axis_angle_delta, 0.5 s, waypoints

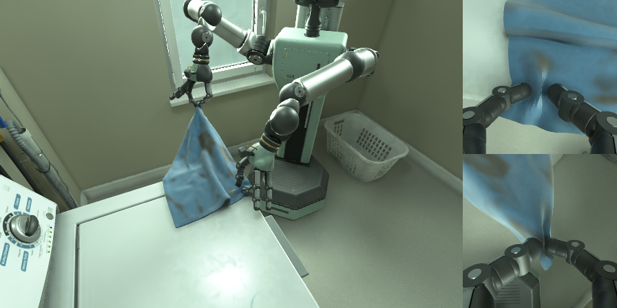R 559 -321 1016, 37 2 -93, 3 -100 -1, 1, tips 0 -7 142, 23 103 128, 0 12 143, -23 103 128. L 819 -49 935, 43 -36 -83, -64 -77 0, 14, tips 0 16 144, 23 -101 130, 0 -15 144, -23 -103 128. Camera 1307 128 1537, -68 -29 -67, -37 93 -3

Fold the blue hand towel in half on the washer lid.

right position: 0.0 0.0 0.0; gripper: 0.0; thumb: 0.0 1.4 -0.8; index: 0.0 0.2 -0.2; middle: 0.0 -1.7 -0.8; ring: 0.0 0.2 -0.2
left position: 0.0 0.1 -0.4; rotation: 0.71 0.49 0.50 0.2; gripper: 0.0; thumb: 0.0 -2.4 -1.0; index: 0.0 -0.3 -0.3; middle: 0.0 2.0 -0.9; ring: 0.0 0.1 0.1
